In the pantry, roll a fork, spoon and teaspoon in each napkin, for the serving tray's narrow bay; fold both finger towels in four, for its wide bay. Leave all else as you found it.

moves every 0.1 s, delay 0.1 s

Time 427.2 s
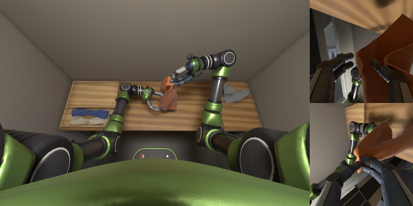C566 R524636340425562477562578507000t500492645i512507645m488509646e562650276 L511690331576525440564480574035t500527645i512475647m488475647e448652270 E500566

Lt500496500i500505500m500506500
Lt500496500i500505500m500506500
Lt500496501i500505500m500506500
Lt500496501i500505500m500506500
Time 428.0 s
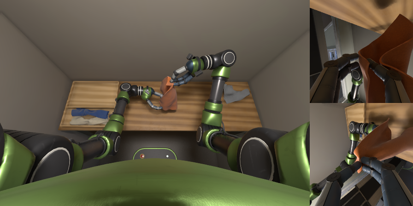C566 R524636340425562477562578507000t500492645i512507645m488509646e562650276 L511690331576525440564480574013t500517646i512486647m488489647e448652270 E500566

Lt500494500i500506500m500506500
Lt500494500i500506500m500506500
Lt500494500i500506500m500506500
Lt500493499i500506499m500506499
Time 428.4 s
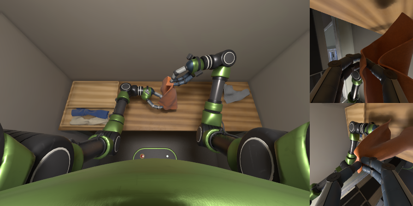C566 R524636340425562477562578507000t500492645i512507645m488509646e562650276 L511690331576525440564480574000t500511646i512492647m488494648e448652270 E500566

Lt500494499i500506499
Lt500488494i500508496m500511495
Lt500478488i500516492m500520490
Lt500469480i500523487m500527485
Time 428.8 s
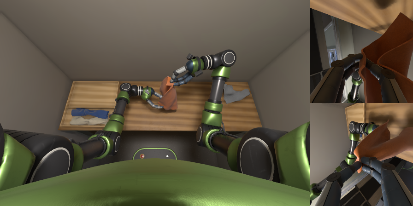C566 R524636340425562477562578507000t500492645i512507645m488509646e562650276 L511690331576525440564480574000t500509647i512496647m488495649e448652270 E500566

hold
hold
hold
hold
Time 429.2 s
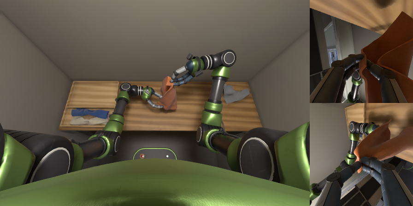C566 R524636340425562477562578507000t500492645i512507645m488509646e562650276 L511690331576525440564480574000t500508646i512498646m488497648e448652270 E500566

hold
hold
hold
hold
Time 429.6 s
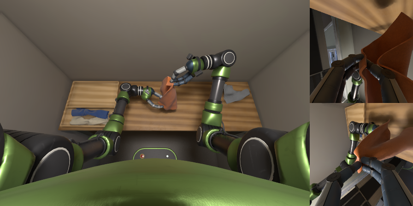C566 R524636340425562477562578507000t500492645i512507645m488509646e562650276 L511690331576525440564480574000t500508646i512498646m488497648e448652270 E500566

hold
R500500499 L499498499
R501500500499502499500 L497495500502499502500
R501501502498506498500 L493490502504497504500
R503502505497510497500 L488483505507495507500
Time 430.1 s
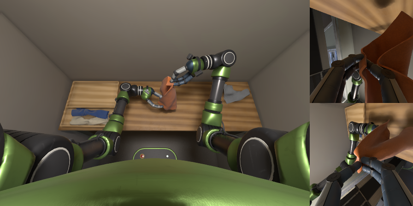C566 R524636340425562478562578506000t500492645i512507645m488509646e562650276 L511690331576526441564480574000t500508646i512498646m488497648e448652269 E500566

R504504507497514496500 L484476506510493510500
R505504508496517495500 L481473508512492512500
R505505508496518494500 L480472508512491512500
R505505507496518494500 L480471509512491512500
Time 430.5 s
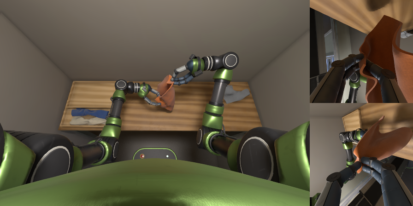C566 R526637343425565486566575494000t500492645i512507645m488509646e562650274 L506683334577540450561479576000t500507646i512498646m488497648e447653263 E500566

R505505508496518494500 L479471510512491512500
R504505508496518494500 L480471509512491512500t500471482
R504505509496518494500 L480472509512491512500
R504506509496518494500 L480474509512492512500
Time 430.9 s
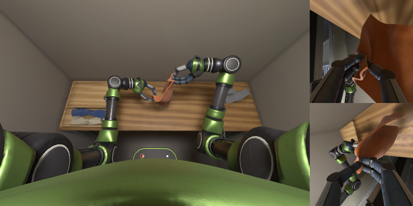C566 R527639346428569497568570477000t500492645i512507645m488509646e561652269 L500675338575556464556476579000t500507646i512498646m488497648e446654258 E500566

R504506509496519494500 L480476510512492513500
R504508510496519494500 L481480514512492513500
R505510512496519494500 L483482517512491513500
R505513513496518494500 L485486520512491512500
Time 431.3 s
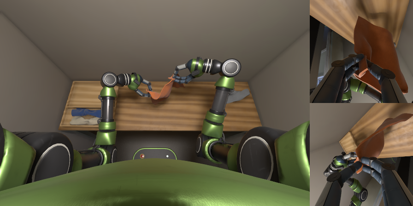C566 R528642350433574508566564461000t500492645i512507645m488509646e560653265 L494668342568570479552473581000t500507646i512498646m488497648e446654255 E500566

R504514514496518494500 L486488522512491512500
R504515515496518494500t500517489i500484492m500486493 L486489523512492512500
R503516516496518494500t500516490 L486489524512492513500
R500499498500499500500 L500500498500500500500
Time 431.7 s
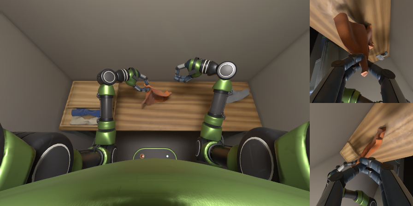C566 R530646355440578516561558445000t500502640i512503644m488503644e559653262 L489665349560580494548470582000t500507646i512498646m488497648e446654256 E500566

hold
Ri500484492
hold
hold
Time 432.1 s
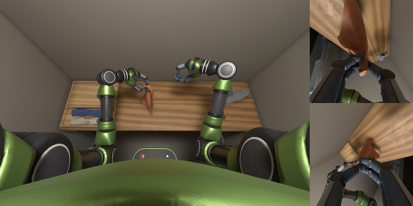C566 R530646354439578515562558447000t500502641i512503644m488503644e559653262 L489665348561579493549470582000t500507646i512498646m488497648e446654256 E500566

Rt500517489
hold
hold
L500499499
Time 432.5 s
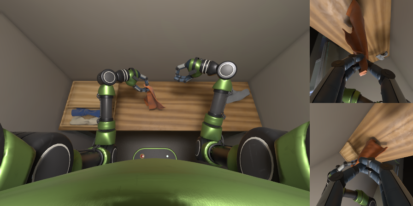C566 R530646354439578515562558448000t500502641i512503644m488503644e559653262 L490665348561579492549470582000t500507646i512498646m488497648e446654256 E500566

hold
hold
hold
hold
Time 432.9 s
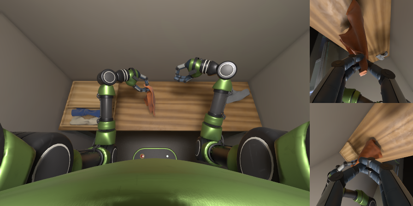C566 R530646354439578515562558448000t500502641i512503644m488503644e559653262 L490665348561579492549470582000t500507646i512498646m488497648e446654256 E500566

hold
hold
hold
hold
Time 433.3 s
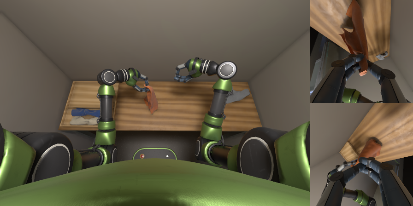C566 R530646354439578515562558448000t500502641i512503644m488503644e559653262 L490665348561579492549470582000t500507646i512498646m488497648e446654256 E500566

hold
hold
hold
hold
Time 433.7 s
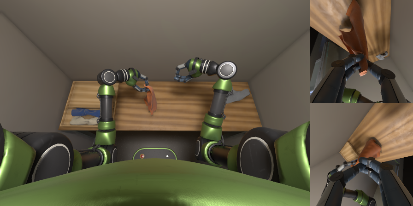C566 R530646354439578515562558448000t500502641i512503644m488503644e559653262 L490665348561579492549470582000t500507646i512498646m488497648e446654256 E500566

hold
hold
hold
hold
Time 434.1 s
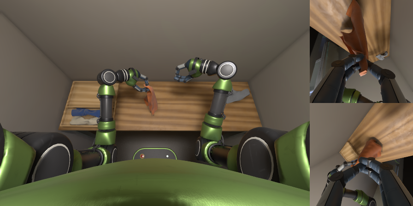C566 R530646354439578515562558448000t500502641i512503644m488503644e559653262 L490665348561579492549470582000t500507646i512498646m488497648e446654256 E500566

hold
hold
hold
hold
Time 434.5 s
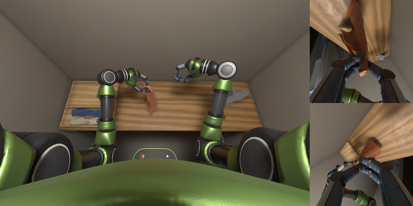C566 R530646354439578515562558448000t500502641i512503644m488503644e559653262 L490665348561579492549470582000t500507646i512498646m488497648e446654256 E500566

hold
hold
hold
hold
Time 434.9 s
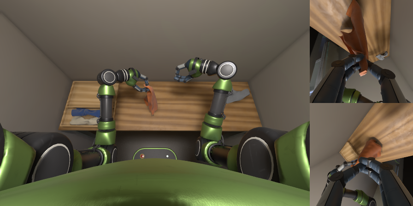C566 R530646354439578515562558448000t500502641i512503644m488503644e559653262 L490665348561579492549470582000t500507646i512498646m488497648e446654256 E500566

hold
hold
hold
hold
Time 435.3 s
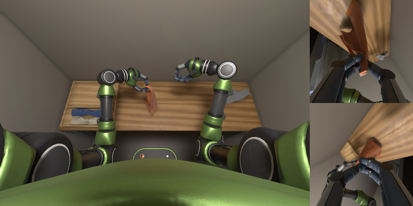C566 R530646354439578515562558448000t500502641i512503644m488503644e559653262 L490665348561579492549470582000t500507646i512498646m488497648e446654256 E500566

hold
hold
hold
hold
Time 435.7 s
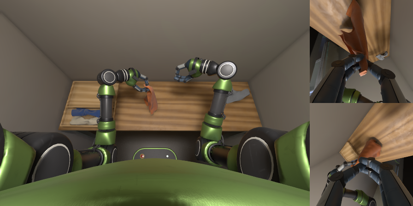C566 R530646354439578515562558448000t500502641i512503644m488503644e559653262 L490665348561579492549470582000t500507646i512498646m488497648e446654256 E500566

hold
hold
L500499499
R502502498499502502500t500512492i500489493m500490494 L500496500500500498500
R505505498498503503500t500495500i500503499m500504500 L500493501501499497500
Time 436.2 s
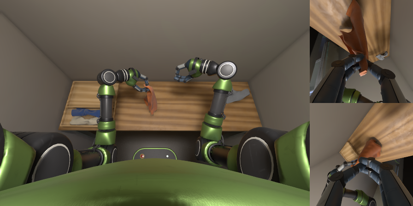C566 R530646354439578515562558448000t500502641i512503644m488503644e559653262 L490665348561579492549470582000t500507646i512498646m488497648e446654256 E500566

R510509497496505506500t500479504i500517502m500518503 L501488503501497494500
R514511496495507507500t500473505i500518502m500522503 L501485504502496493500
R516513495494508508500i500519503 L501483506502495492500
R517514494494508509500t500487502i500511501 L501482506502495491500
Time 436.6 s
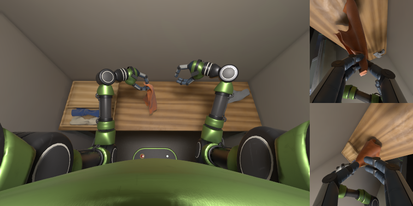C566 R533648353435575515555560442019t500482645i512517646m488519646e559654260 L490662349566575495544467583000t500507646i512498646m488497648e446654256 E500566

R518515494494508509500t500495500 L501481506502495491500
R518514494494508509500 L501481506502495490500
R518515494493508509500 L501481507502496491500
R517514495493508509500 L501481507502495491500
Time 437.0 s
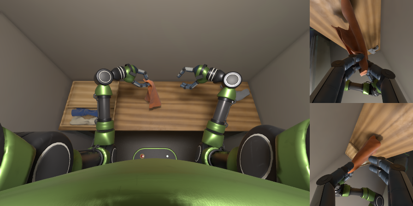C566 R538653352429569516544560433034t500474645i512525647m488525647e559654255 L490656352573568500536461585000t500507646i512498646m488497648e446654256 E500566

R517514495493508509500 L502482507502495491500
R516515494493508509500 L502483507503495491500
R515515494493509509500 L502484506503495490500
R514516493494509509500 L502485506503495490500
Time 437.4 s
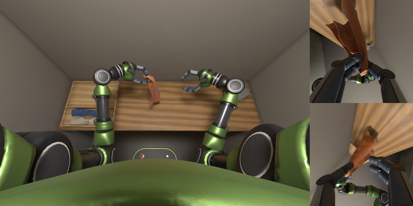C566 R543657351424563517532559426035t500474645i512525647m488525647e558654252 L491650355579561506528456585000t500507646i512498646m488497648e446654256 E500566

R512517493494509509500 L502487506502495490500
R511517494494508509500 L502488506502495491500
R508517495493508509500 L502490506502495491500
R506517495493508509500 L503490506502495491500
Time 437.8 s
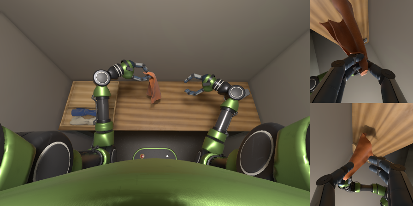C566 R547663349420556521518556419035t500474645i512525647m488526647e557654248 L492646357584552511519451585000t500507646i512498646m488497648e446654255 E500566

R504518495493508509500 L503492505502495491500
R503518495493508509500 L503493505502495491500
R502519495493508509500 L503493504502495491500
R501519494494509509500 L503493505503495491500
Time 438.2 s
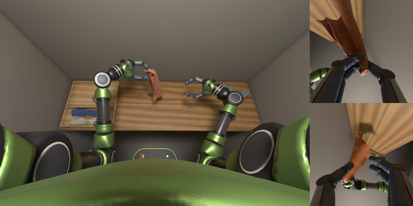C566 R549668348416550523506551414035t500474645i512525647m488526647e555654245 L493644359588544517509448585000t500507645i512498646m488497648e446654253 E500566

R501519494494509509500 L502493505503495490500
R501519494494509509500 L502493506503495490500
R501520495493508509500 L502493506502495490500
R501520495493508509500 L502493506502495491500
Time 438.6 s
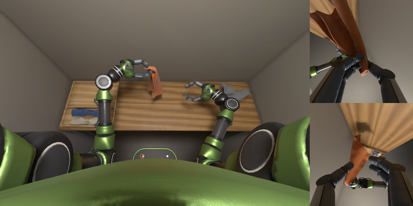C566 R549674347414543528493544411035t500474645i512525647m488526647e553654241 L494641362591534523500445584000t500507645i512498646m488497648e446654251 E500566

R501520495493508509500 L502493506502495491500
R501519495494508509500 L502493506502496491500
R501516496494507508500 L502494505502496492500
R501513497496506506500 L501496503501497494500
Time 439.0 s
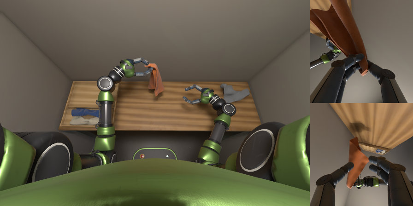C566 R549680346413536533481536409035t500474645i512525647m488526647e551654239 L495639364593525528490444583000t500507645i512498646m488497648e446654250 E500566

R500508497497504504500 L501497502501498496500
R500504498
hold
hold
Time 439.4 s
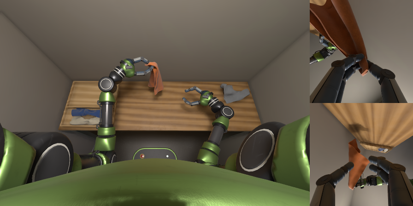C566 R549683345413534535475532409035t500474645i512525647m488526647e550654238 L495638365593520530486444582000t500507645i512498646m488497648e446654249 E500566

hold
hold
hold
hold
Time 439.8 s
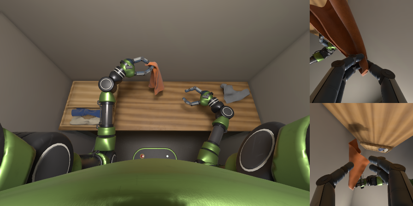C566 R549683345413534535475532409035t500474645i512525647m488526647e550654237 L495638365593520530486444582000t500507645i512498646m488497648e446654249 E500566

hold
hold
hold
hold
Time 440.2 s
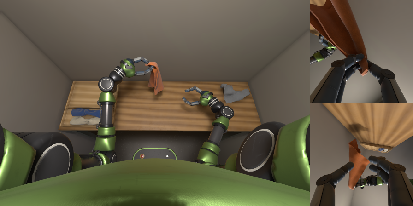C566 R549683345413534535475532409035t500474645i512525647m488526647e550654237 L495638365593520530486444582000t500507645i512498646m488497648e446654249 E500566

R498498498502498497500
R495497497504496493500
R491495495508494488500
R488494494510492484500
R486492493512491482500
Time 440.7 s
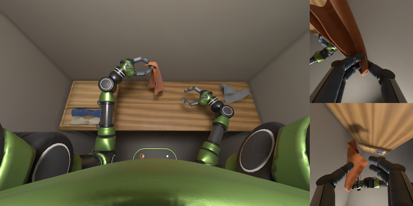C566 R548682344414539533482538409035t500474645i512525647m488526647e550654237 L495638365593520530486444582000t500507645i512498646m488497648e446654249 E500566

R485492493512490481500
R484492493512489481500
R484492492512489481500
R485491492513489481500
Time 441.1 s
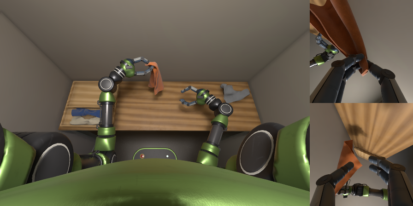C566 R543681343420552530501551414035t500474645i512525647m488526647e549653235 L495638365593520530486444582000t500507645i512498646m488497648e446654249 E500566

R486491492513489481500
R486491493513490480500
R485492493513490481500
R484493492513490481500
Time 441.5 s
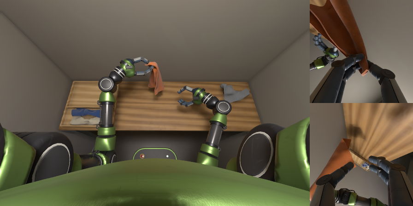C566 R539678340429564530522560423035t500474645i512525647m488526647e549653232 L495638365593520530486444582000t500507645i512498646m488497648e446654249 E500566

R484493492512489481500
R484493492512489480500
R484492492512489480500
R485492492513490480500
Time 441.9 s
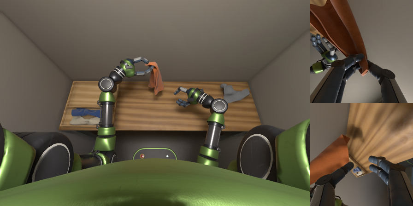C566 R535677338441574531544563435035t500474645i512525647m488526647e550652228 L495638365593520530486444582000t500507645i512498646m488497648e446654250 E500566

R485492493513490481500
R483493494513490481500
R480493495512489481500
R478494497512489481500
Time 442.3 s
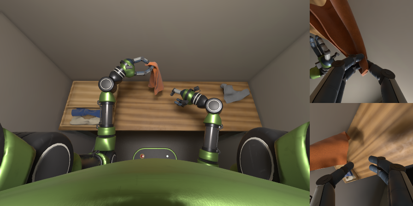C566 R530675337454581536563559450035t500474645i512525647m488526647e552651224 L495638365593520530486444582000t500507645i512498646m488497648e446654250 E500566

R477494499513489481500
R476495499513489481500
R476495499513489481500
R476495499513490481500
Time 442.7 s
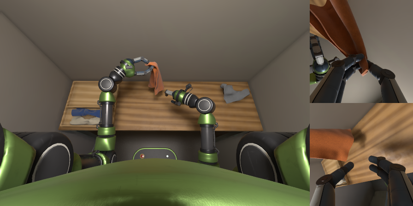C566 R523673337466584543580549466035t500474645i512525647m488526647e556651223 L495638365593520530486444582000t500507645i512498646m488497648e446654250 E500566

R476495499513490480500
R475495499512490480500
R475495498512489480500
R475496499512489481500
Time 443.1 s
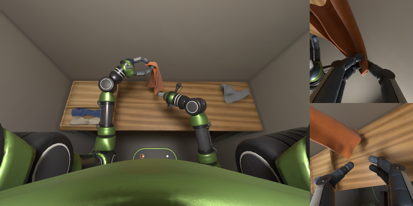C566 R516672337480584551592534481035t500474645i512525647m488526647e561651223 L495638365593520530486444582000t500507645i512498646m488497648e446654250 E500566

R476496499513489481500
R476496499513489481500
R476496498512490481500
R478496498510491484500
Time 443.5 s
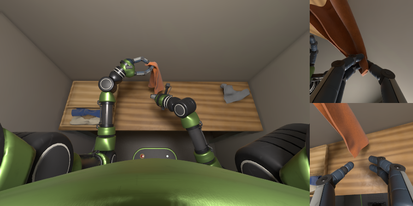C566 R509671337491579560599515496035t500474645i512525647m488526647e566652227 L495638365593520530486444582000t500507645i512498646m488497648e446654250 E500566

R483497498508493487500
R489498499
R495499499503498496500
R498499499
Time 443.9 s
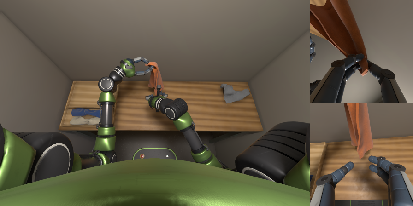C566 R504670337497575567600501504035t500474645i512525647m488526647e567652231 L495638365593520530486444582000t500507645i512498646m488497648e446654250 E500566

hold
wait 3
R500502502501500500500
R499505505503501500500
R499510511505501500500
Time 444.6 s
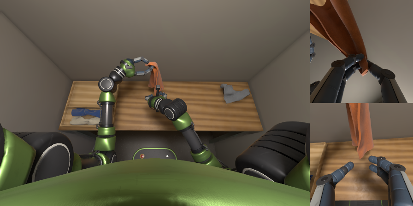C566 R503670338497574567600501504035t500474645i512525647m488526647e567652231 L495638365593520530486444582000t500507645i512498646m488497648e446654250 E500566

R499514516507502500500
R500517519508503500500
R500518521508503500500
R500518521508503500500
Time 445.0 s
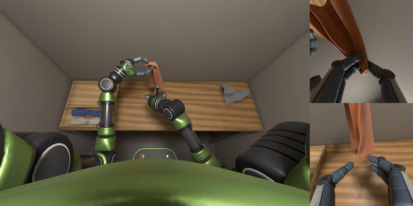C566 R503674342498570571600500502035t500474645i512525647m488526647e567652232 L495638365593520530486444582000t500507645i512498646m488497648e446654250 E500566

R499518521508503500500
R499515517507503500500
R499512513506502500500
R500507507
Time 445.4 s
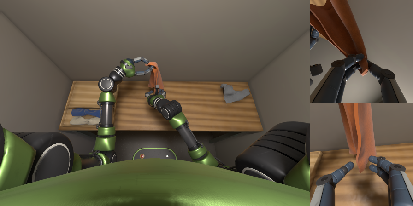C566 R503680349501564577600500499035t500474645i512525647m488526647e566653234 L495638365593520530486444582000t500507645i512498646m488497648e446654250 E500566

hold
hold
hold
Rt500504500i500496500m500496500
